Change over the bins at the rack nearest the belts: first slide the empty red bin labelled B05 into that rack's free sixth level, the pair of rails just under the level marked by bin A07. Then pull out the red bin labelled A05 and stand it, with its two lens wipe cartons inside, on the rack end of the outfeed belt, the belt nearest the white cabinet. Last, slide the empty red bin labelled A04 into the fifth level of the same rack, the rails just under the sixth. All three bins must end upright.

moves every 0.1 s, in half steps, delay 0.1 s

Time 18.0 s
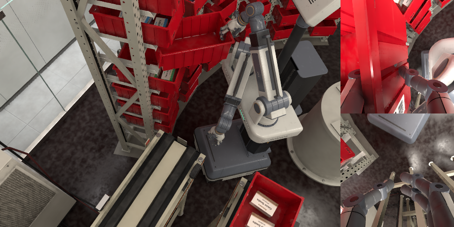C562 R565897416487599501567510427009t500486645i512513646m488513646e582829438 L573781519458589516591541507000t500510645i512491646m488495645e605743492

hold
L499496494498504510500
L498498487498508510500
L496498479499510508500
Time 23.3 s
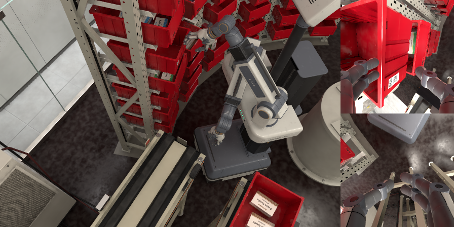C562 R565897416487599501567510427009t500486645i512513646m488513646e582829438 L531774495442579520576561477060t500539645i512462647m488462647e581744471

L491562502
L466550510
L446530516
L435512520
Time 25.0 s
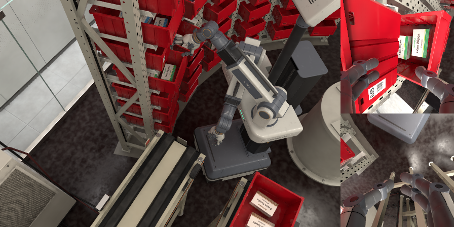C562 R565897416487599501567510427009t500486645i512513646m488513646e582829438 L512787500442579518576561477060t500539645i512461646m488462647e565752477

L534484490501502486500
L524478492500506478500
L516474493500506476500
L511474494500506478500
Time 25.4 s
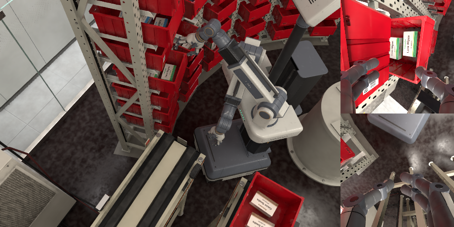C562 R565897416487599501567510427009t500486645i512513646m488513646e582829438 L518783499453586521583551475060t500539645i512462646m488462647e563745475

L509480496499504482500
L507488497500502488500
L504492499501502494500
hold
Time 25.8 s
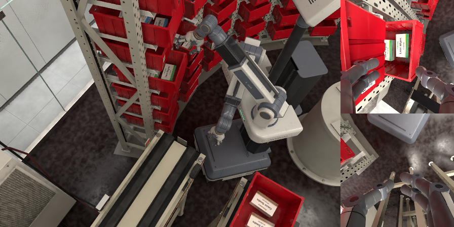C562 R565897416487599501567510427009t500486645i512513646m488513646e582829438 L519780498462590522586543473060t500539645i512462646m488462647e559741474

hold
hold
R500502500 L502502500
R500512500 L502512498
R500524500e500526500 L500524500e500524500
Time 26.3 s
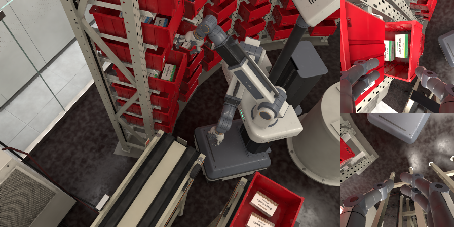C562 R565899416487599501567510427009t500486645i512513646m488513646e582830438 L520782498463590522586543473060t500539645i512462646m488462647e559742474

R502534500e502536502 L500534500e498536500
R502532500e502536502 L500532500e498534500
R500526500e502530502 L500526500e498530500
R500528500e500534502 L502530500e498532502
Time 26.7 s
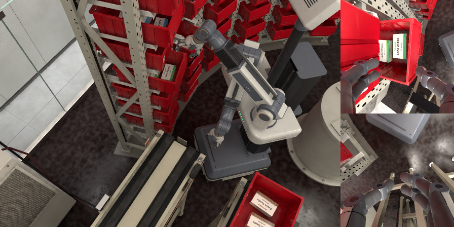C562 R565906416487599501567510427009t500486645i512513646m488513646e582837438 L519789498463590522586543473060t500539645i512462646m488462647e559749473

R500526502e500530502 L502526500e500528500
R502526500e502530502 L502526500e498528502
Re502520502 Le495518503
R500502500e500508500 L500502500e498506502
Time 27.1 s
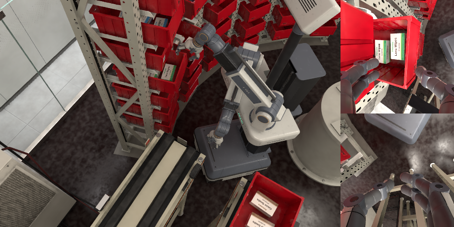C562 R565911416487599501567510427009t500486645i512513646m488513646e582842438 L520794498463590522586543473060t500539645i512462646m488462647e560754473

R500516500e500522502 L500516500e498518502
R500524500e500530502 L500524500e498526502
R500524500e500528500 L502524500e500526500
R500528500e500532502 L502526500e500530502
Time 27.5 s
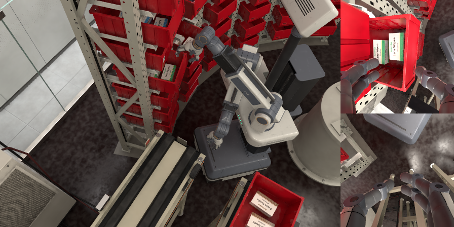C562 R565915416487599501567510427009t500486645i512513646m488513646e582847438 L519798498463590522586543473060t500539645i512462646m488462647e559758473

R502532500e502536502 L502532500e498534502
R502520500e502524502 L500520500
R500522500e500526502 L500522500e498524502
R500520500e501526504 L502520500
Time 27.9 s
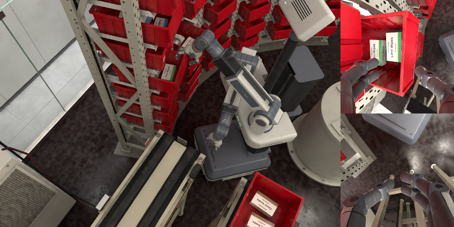C562 R565921416487599501567510427009t500486645i512513646m488513646e582853438 L519804498463590522586543473060t500539645i512462646m488462647e559764473

R500518500e500524502 L502520500e498522502
R502514500e502520502 L502516500e498518502
R500508500e502514502 L500508500e498512502
R500514500e500520502 L500514500e498516502
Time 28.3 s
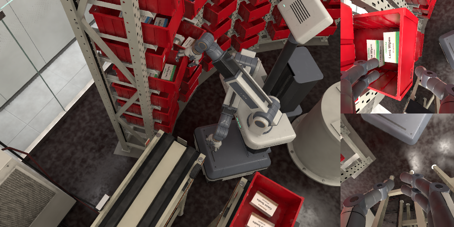C562 R565925416487599501567510427009t500486645i512513646m488513646e582856438 L520808498463590522586543473060t500539645i512462646m488462647e559768473

R500520500e500524502 L500518500e498522502
R500522500e502528502 L500522500
R502526500e502532502 L502526500e498530502
R502524500e502530502 L502524500e500528502
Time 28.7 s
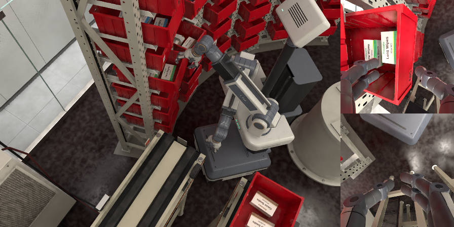C562 R565930416487599501567510427009t500486645i512513646m488513646e582862438 L519813498463590522586543473060t500539645i512462646m488462647e559773473

R500514500 L502514500
hold
hold
hold
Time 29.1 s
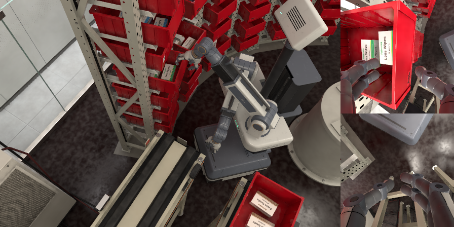C562 R565932416487599501567510427009t500486645i512513646m488513646e582864438 L520815498463590522586543473060t500539645i512462646m488462647e559775473

hold
L500500502500500498500
L498508502498500498500
L495520503499500496500
L493536505498502491500
